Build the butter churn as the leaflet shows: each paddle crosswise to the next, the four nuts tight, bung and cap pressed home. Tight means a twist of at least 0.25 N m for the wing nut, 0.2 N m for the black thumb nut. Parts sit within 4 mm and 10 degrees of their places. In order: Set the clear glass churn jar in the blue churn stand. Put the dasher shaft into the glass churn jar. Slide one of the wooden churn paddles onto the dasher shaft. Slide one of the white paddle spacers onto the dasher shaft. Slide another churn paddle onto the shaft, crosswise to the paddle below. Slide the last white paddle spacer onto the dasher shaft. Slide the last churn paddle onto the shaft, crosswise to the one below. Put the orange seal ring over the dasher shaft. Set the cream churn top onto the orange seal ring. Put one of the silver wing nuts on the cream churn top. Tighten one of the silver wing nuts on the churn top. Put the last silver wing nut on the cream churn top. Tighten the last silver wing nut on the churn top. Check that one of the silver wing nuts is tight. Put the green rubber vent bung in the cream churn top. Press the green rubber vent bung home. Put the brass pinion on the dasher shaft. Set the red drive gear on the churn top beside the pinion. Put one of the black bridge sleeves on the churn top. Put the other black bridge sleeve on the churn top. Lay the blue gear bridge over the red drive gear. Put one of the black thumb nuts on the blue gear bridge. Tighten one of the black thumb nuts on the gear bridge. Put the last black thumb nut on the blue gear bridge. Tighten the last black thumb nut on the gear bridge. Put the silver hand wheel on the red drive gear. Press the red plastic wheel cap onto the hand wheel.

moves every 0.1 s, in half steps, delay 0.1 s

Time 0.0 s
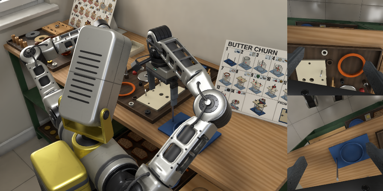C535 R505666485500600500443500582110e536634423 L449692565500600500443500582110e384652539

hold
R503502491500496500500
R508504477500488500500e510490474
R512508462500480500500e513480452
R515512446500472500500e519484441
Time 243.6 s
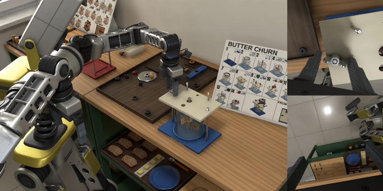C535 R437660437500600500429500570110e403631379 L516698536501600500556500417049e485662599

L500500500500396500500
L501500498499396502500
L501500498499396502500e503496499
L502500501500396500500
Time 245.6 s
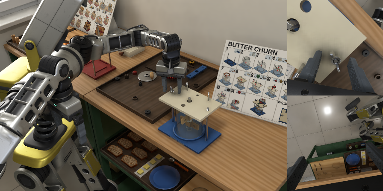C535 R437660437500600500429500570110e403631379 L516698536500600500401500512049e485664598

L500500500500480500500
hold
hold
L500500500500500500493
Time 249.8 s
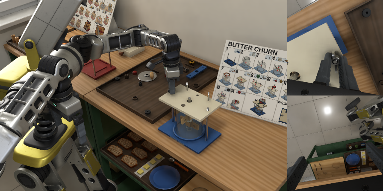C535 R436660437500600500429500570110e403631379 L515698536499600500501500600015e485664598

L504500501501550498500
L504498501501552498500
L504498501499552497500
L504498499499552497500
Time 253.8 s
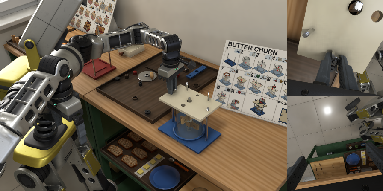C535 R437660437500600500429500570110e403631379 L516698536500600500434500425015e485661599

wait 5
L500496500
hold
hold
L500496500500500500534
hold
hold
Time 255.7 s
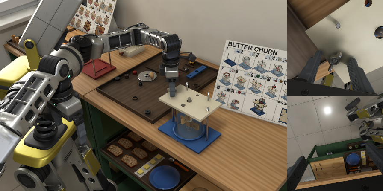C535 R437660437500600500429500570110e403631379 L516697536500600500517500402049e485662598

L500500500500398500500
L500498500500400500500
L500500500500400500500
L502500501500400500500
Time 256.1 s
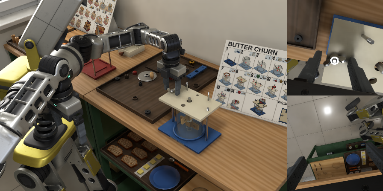C535 R437660437500600500429500570110e403631379 L516697536500600500581500442049e485662598

L500500500500400500500
L500500500498398499500
L500500500500398500500e499496504
L499500502500400500500
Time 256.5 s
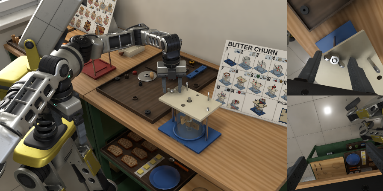C535 R437660437500600500429500570110e403631379 L516697536500600500599500516049e485662598

L500500500500400500500
L498500499500398500500
L500500500500398500500
L500500500500424500500
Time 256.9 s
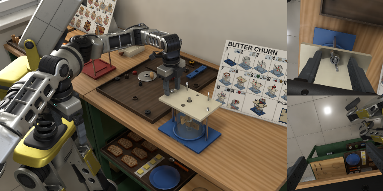C535 R437660437500600500429500570110e403631379 L516697536500600500559500581049e485663598

L500500500500464500500
hold
hold
hold
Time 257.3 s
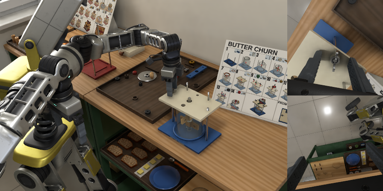C535 R437660437500600500429500570110e403631379 L516697536500600500537500593049e485663598

hold
hold
L500502500
hold
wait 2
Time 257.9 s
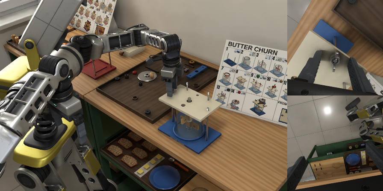C535 R437660437500600500429500570110e403631379 L516698536500600500537500593049e485663598

L500500500500500500493
hold
hold
L500500500500500500493
hold
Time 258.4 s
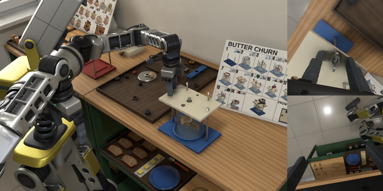C535 R437660437500600500429500570110e403631379 L516698536500600500537500593035e485663598

L500500500500500500493
hold
L500500500500500500493
hold
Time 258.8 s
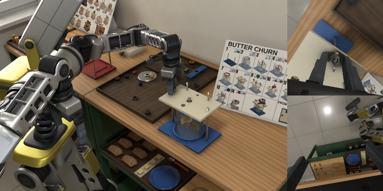C535 R437660437500600500429500570110e403631379 L516698536500600500537500593021e485663598

L500500500500500500493
hold
L500500500500500500494
hold
L500500500500500500494
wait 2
L500500500500516500500
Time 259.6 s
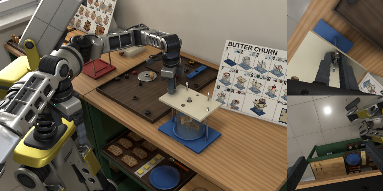C535 R437660437500600500429500570110e403631379 L516698536500600500537500593016e485663598

L500500500500532500500
L500500500500538500500
L500500500500538500500
L500500500500538500500
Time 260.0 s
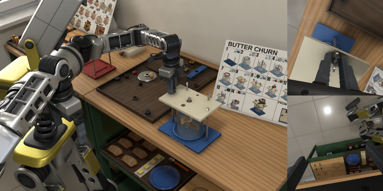C535 R437660437500600500429500570110e403631379 L516698536500600500560500580016e485663598

L500500500500538500500
L500500500500536500500
L500500500500536500500
L500500500500538500500
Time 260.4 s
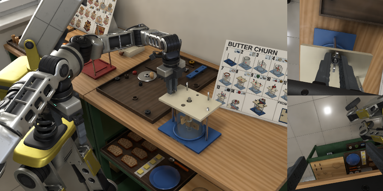C535 R437660437500600500429500570110e403631379 L515698536500600500580500560016e485663598

L500500500500538500500
L500500500500538500500e499492504
L500500500500538500500
L500500500500536500500
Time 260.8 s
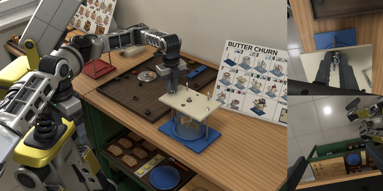C535 R437660437500600500429500570110e403631379 L515698536500600500594500533016e485662598

L499500502500536500500
L501500503500538500500
L501500503500538500500
L500500500500538500500
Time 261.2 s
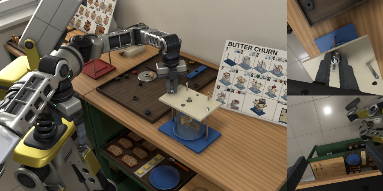C535 R437660437500600500429500570110e403631379 L515698536500600500600500505016e485662599

L500500500502536501500
L500500500502536501500
L500498500500538500500
L500498500500538500500
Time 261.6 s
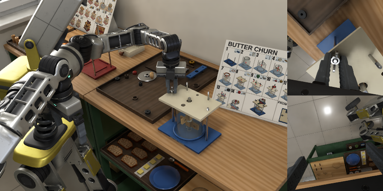C535 R437660437500600500429500570110e403631379 L515698536500600500597500477016e485662598

L502498501500538500500
L502498501500538500500
L500498500500536500500
L502498501500536500500
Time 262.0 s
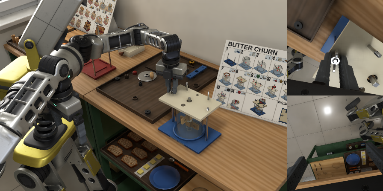C535 R437660437500600500429500570110e403631379 L515698536500600500587500450016e485662598

L502498501500538500500
L502498501500538500500
L502498501500538500500
L502498501501536498500
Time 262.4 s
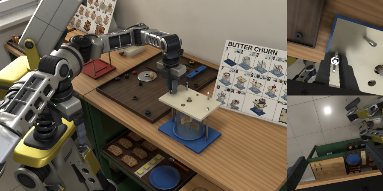C535 R437660437500600500429500570110e403631379 L515698536500600500568501427016e485662598

L503498499499536497500
L501498498498538499500
L501500498500538500500
L500500500500536500500
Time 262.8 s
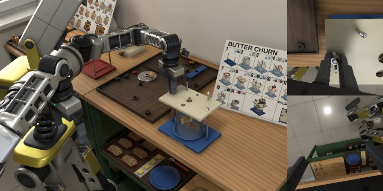C535 R437660437500600500429500570110e403631379 L516698536500600500545500410015e485662598

L500500500500538500504
L500500500500538500500
L502500501500538500500
L502500501500538500500e499492504
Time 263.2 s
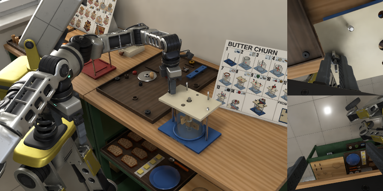C535 R437660437500600500429500570110e403631379 L516698536500600500517500401015e485662598

L500500500500536500500
L499500502500536500500
L501500503500538500500
L501500503500538500500
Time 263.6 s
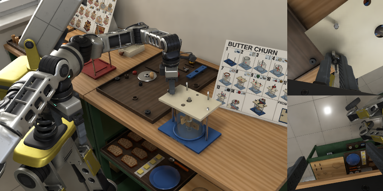C535 R437660437500600500429500570110e403631379 L516698536500600500488500401015e485661599

L502500501500536500500
L502500501500536500500
L502498501500538500500
L499498502501538498500
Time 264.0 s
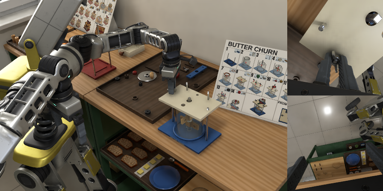C535 R437660437500600500429500570110e403631379 L516698536500600500460500408015e485662599

L499498502501536498500
L499498502500536500500
L500498500502538501500
L500498500502538501500
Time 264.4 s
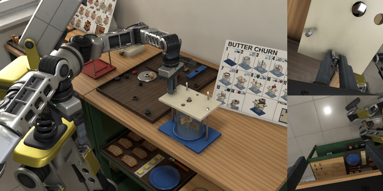C535 R437660437500600500429500570110e403631379 L516698536500600500436500423015e485662599

L502498501500534500500
L502498501500522500500
hold
hold
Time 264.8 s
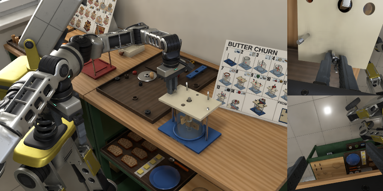C535 R437660437500600500429500570110e403631379 L516698536500600500423500436015e485662598

L502498501500498500490
L502498501500494500500
L502498501500468500500
L502498501500438500500
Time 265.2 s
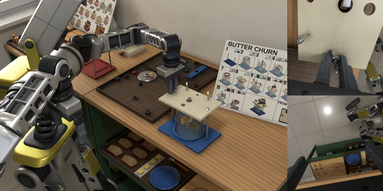C535 R437660437500600500429500570110e403631379 L516698536500600500430500429015e485662598

L502498501500424500500
L500498500500422500500
L500498500500422500500e502494501
L500498500500422500500
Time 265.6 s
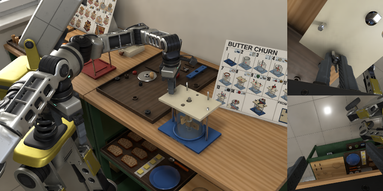C535 R437660437500600500429500570110e403632379 L516698536500600500480500402015e485662598

L500498500500424500500
L500498500500426500500
L500498500500426500500
L500500500500424500500
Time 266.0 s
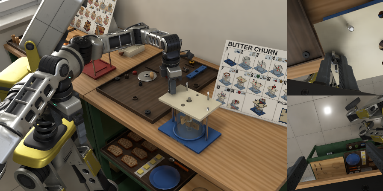C535 R437660437500600500429500570110e403632379 L516698536500600500537500407015e485662598

L500500500500424500500
L500500500500424500500
L500500500500426500500
L503500499500426500500
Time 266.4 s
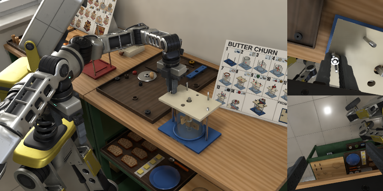C535 R437660437500600500429500570110e403632379 L516698536500600500582500443015e485662598

L503500499500424500500
L503500499501424498500e500494500
L503500499501424498500
L501500498500424500500
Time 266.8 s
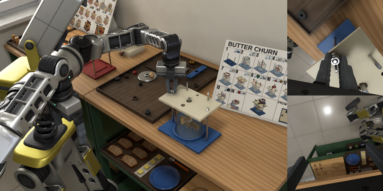C535 R437660437500600500429500570110e403631379 L515698536500600500600500497015e485662598

L503500499500426500500
L503500499500426500500
L503500499498424499500
L503500499498424499500
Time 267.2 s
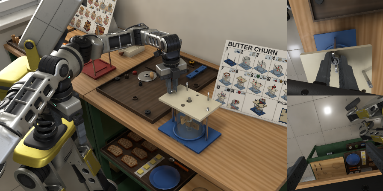C535 R437660437500600500429500570110e403631379 L515698536500600500585500552015e485663598

L503500499500426500500
L503500499500426500500
L503500499501424498500
L503498499501430498500e499494504
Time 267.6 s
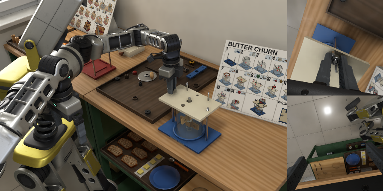C535 R437660437500600500429500570110e403631379 L515698536500600500543500590015e485663598

L503498499498456499500
hold
hold
hold
